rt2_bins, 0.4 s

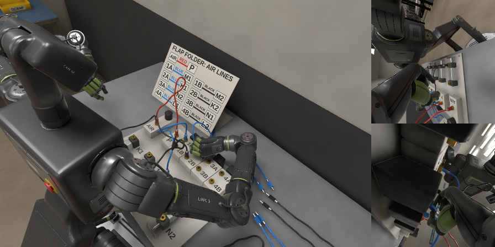R 425 -133 76, 14 94 -31, -99 14 0, 2, tips 17 34 106, 18 57 108, 6 45 63, -10 43 56, -22 42 51. L 292 237 211, 31 -53 -79, 86 50 0, 13, tips 15 -27 124, 15 -67 125, 6 -44 74, -10 -41 66, -21 -39 60. Base. Camera -120 -462 826, 58 40 -71, 61 -79 6

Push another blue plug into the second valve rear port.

0 127 128 127 128 128 128 255 129 131 126 129 124 125 128 128 128 128 128 128 128 128 128 128 128 128 128 128 128 221 128 128 128 128 128 128 128 128 128 128 128 128 128 128 128 128 128 128
